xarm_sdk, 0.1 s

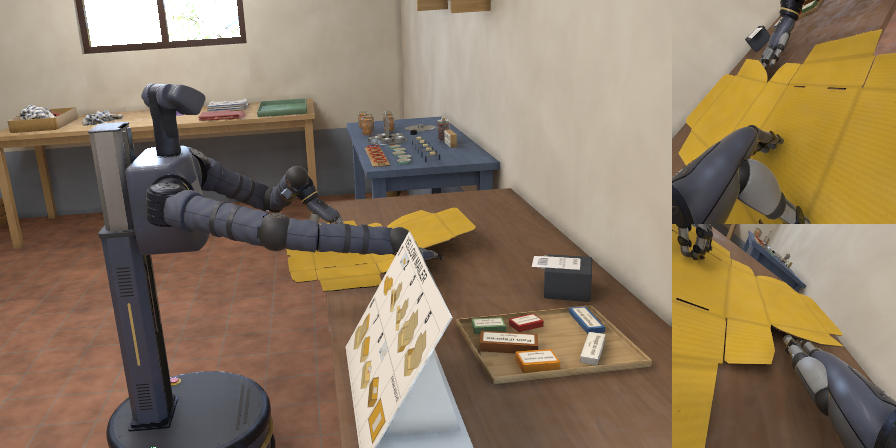R 724 -244 763, 11 19 -98, 48 85 22, 29, tips 56 104 74, 27 142 98, 4 154 102, -18 144 97, -40 123 85. L 489 36 800, -5 0 -100, -87 49 4, 96, tips 15 13 123, 21 -106 124, 3 -107 125, -13 -107 122, -28 -104 102. Base. Camera 444 -2010 1517, 4 95 -31, 100 -6 -6
right.set_servo_cartesian([723.9, -243.5, 762.9, 167.3, 0.0, 150.4])
right.set_gripper_position(258)
right.move_thumb(55.6, 103.8, 74.1)
right.move_index(27.0, 142.3, 97.7)
right.move_middle(4.3, 153.6, 101.6)
right.move_ring(-18.1, 144.5, 97.2)
right.move_little(-40.4, 122.6, 85.1)
left.set_servo_cartesian([488.9, 35.8, 800.0, 177.7, -1.5, -119.4])
left.set_gripper_position(850)
left.move_thumb(14.9, 12.5, 122.9)
left.move_index(21.1, -105.7, 124.2)
left.move_middle(3.2, -107.3, 125.2)
left.move_ring(-12.5, -106.9, 121.5)
left.move_little(-28.1, -104.4, 102.2)
base.move(0.0, 0.0, 0.0)

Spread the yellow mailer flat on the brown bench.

right.set_servo_cartesian([725.7, -235.4, 773.0, 163.5, -0.8, 151.9])
right.set_gripper_position(267)
right.move_thumb(55.6, 103.7, 74.2)
right.move_index(27.5, 144.6, 94.8)
right.move_middle(4.4, 153.1, 102.0)
right.move_ring(-18.1, 144.5, 97.1)
right.move_little(-40.4, 122.7, 85.0)
left.set_servo_cartesian([486.3, 35.2, 794.4, 176.5, -1.8, -119.9])
left.move_thumb(15.0, 12.5, 123.1)
left.move_middle(6.0, -104.5, 126.4)
